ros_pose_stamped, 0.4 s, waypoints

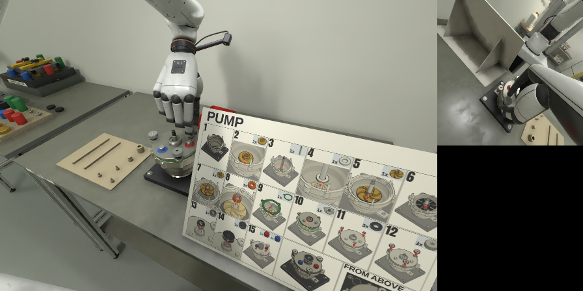R 594 -39 1001, 0 0 -100, -100 -4 0, 16, tips 22 40 176, 22 94 178, 9 61 105, -14 57 93, -30 56 84. Camera 136 -216 1321, 76 17 -63, 18 -98 -5
pose: {position: {x: 0.5945, y: -0.0388, z: 1.0007}, orientation: {x: -0.721, y: 0.693, z: 0.001, w: 0.000}}
gripper: {position: 0.0162}
thumb: {thumb_x: 0.0216, thumb_y: 0.0399, thumb_z: 0.1761}
index: {index_x: 0.0219, index_y: 0.0935, index_z: 0.1781}
middle: {middle_x: 0.0089, middle_y: 0.0614, middle_z: 0.1046}
ring: {ring_x: -0.0137, ring_y: 0.0569, ring_z: 0.0934}
little: {little_x: -0.0303, little_y: 0.0557, little_z: 0.0843}

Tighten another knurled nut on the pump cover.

pose: {position: {x: 0.5946, y: -0.0386, z: 0.9998}, orientation: {x: -0.874, y: 0.486, z: -0.002, w: 0.001}}
gripper: {position: 0.0161}
thumb: {thumb_x: 0.0218, thumb_y: 0.0400, thumb_z: 0.1761}
index: {index_x: 0.0217, index_y: 0.0932, index_z: 0.1781}
middle: {middle_x: 0.0084, middle_y: 0.0615, middle_z: 0.1048}
ring: {ring_x: -0.0138, ring_y: 0.0570, ring_z: 0.0934}
little: {little_x: -0.0298, little_y: 0.0559, little_z: 0.0838}
